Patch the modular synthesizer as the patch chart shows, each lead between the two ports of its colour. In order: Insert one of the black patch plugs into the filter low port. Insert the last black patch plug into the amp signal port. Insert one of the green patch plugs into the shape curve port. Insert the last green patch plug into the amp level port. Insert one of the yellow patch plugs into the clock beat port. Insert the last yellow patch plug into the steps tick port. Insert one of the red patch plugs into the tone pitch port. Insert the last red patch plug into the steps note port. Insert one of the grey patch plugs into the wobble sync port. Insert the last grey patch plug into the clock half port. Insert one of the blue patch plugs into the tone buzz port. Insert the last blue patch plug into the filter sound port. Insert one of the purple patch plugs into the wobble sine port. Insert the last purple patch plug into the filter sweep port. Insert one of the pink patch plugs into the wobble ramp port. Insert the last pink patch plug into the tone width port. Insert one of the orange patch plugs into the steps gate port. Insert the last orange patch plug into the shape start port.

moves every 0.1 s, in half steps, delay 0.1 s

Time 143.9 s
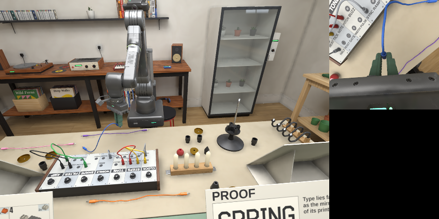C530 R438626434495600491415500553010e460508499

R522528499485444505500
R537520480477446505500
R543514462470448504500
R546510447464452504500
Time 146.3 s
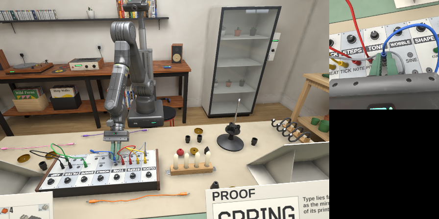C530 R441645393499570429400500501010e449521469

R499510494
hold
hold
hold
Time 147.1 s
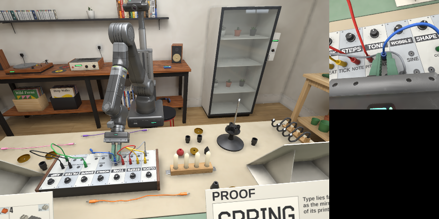C530 R441647392499570428400500501010e447523467

R501518496
R499518496
R500516498
hold
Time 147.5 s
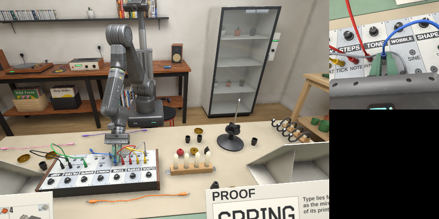C530 R441649392499569428400500501010e445524466

hold
R500508498
R499502496
hold
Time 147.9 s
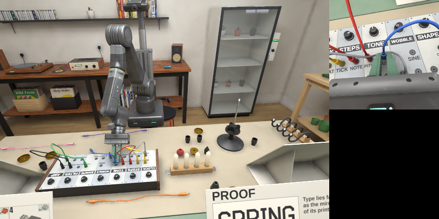C530 R441649392499569428400500501010e446524466

hold
hold
hold
R499502496502500502516
hold
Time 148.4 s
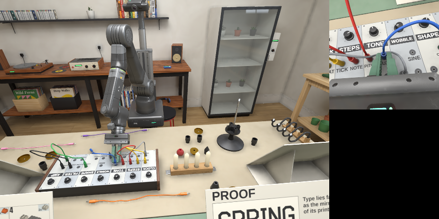C530 R441649392499570429400500501010e446524466

hold
hold
hold
hold
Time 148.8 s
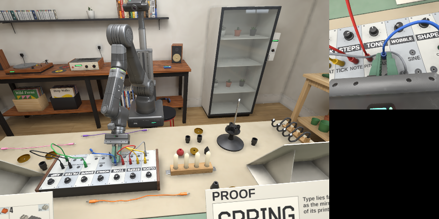C530 R441649392499570429400499501010e446524466

hold
hold
hold
hold
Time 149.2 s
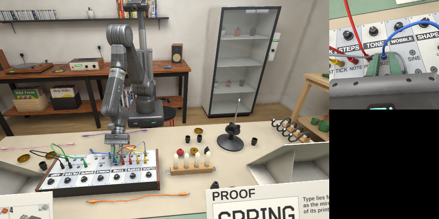C530 R440649392499570429400499501022e446524466

hold
hold
R500494502
R499474515
R498458529502498498500
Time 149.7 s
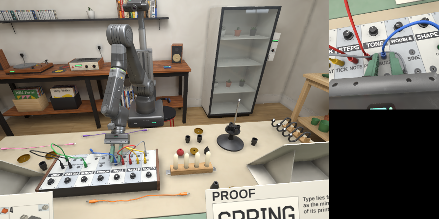C530 R440648393499570429400499501025e447522469

R498452539502496500500
R499462543508488500500
R494486550516474501500
R487508556525464503500
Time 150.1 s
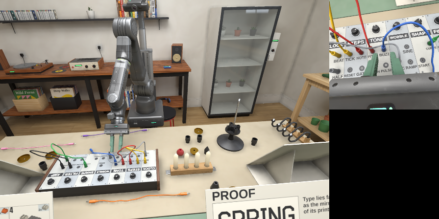C530 R440639403505573432400500493026e452515480

R477522558534458507500
R470526549539456512500
R458520523546462517500
R447510499552472522500
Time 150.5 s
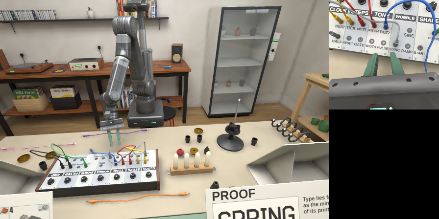C530 R434643416518588457407500463026e450516479

R439496484555480527500
R437484481556484531500
R437478485554486534500
R439480492552484534500
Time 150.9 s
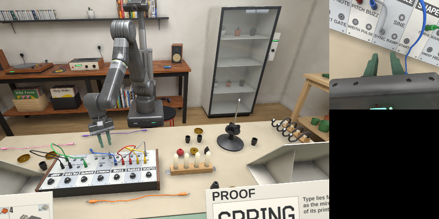C530 R421641414502600498414500449026e450522468

R443488502548480535500
R450500506544478534500
R465516507532484524500
R478526505519490514500
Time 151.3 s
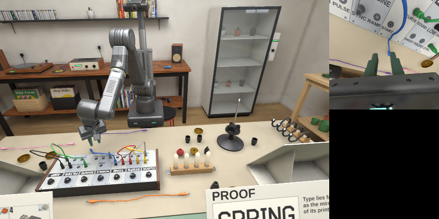C530 R409639415476592530422500437026e450530457

R490518502510494508500
R498508498
hold
R501504496
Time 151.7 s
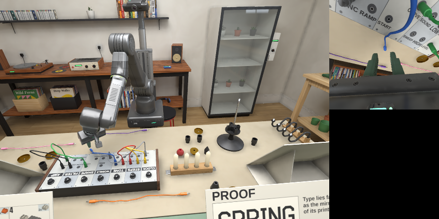C530 R407641416470589535424500435026e450532454

hold
hold
R493512506
R480530523500502500500
R469544535
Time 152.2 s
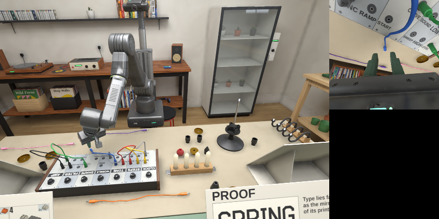C530 R406643418470589534424500435026e449533454

R464552540500502500500
R463554538498502500500
R468552533
R477546525500502500500
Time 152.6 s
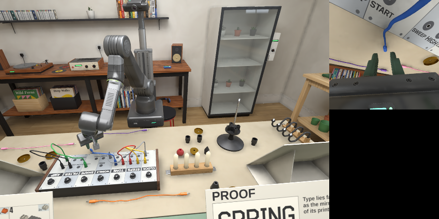C530 R398654427471589534423500436026e443535453

R485542515
R491536508500500500500
R495530505
R498522502
